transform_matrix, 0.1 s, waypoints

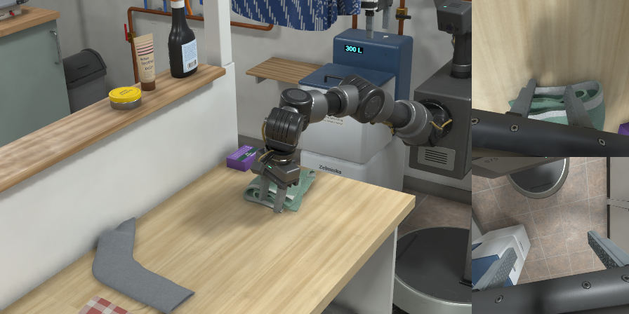R 312 50 207, 0 0 -100, 0 100 0, 110. L 201 880 21, 19 1 -98, 94 -29 18, 43. Camera -604 2133 879, 52 -73 -44, -82 -57 -4
right matrix: -1.000 -0.001 0.000 0.312 -0.001 1.000 0.000 0.050 0.000 0.000 -1.000 0.207; gripper: 0.110
left matrix: 0.286 0.938 0.193 0.201 0.956 -0.294 0.013 0.880 0.069 0.181 -0.981 0.021; gripper: 0.043

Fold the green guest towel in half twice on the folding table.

right matrix: -1.000 -0.001 0.000 0.312 -0.001 1.000 0.000 0.051 0.000 0.000 -1.000 0.207
left matrix: 0.343 0.919 0.194 0.201 0.937 -0.350 0.001 0.879 0.069 0.181 -0.981 0.018
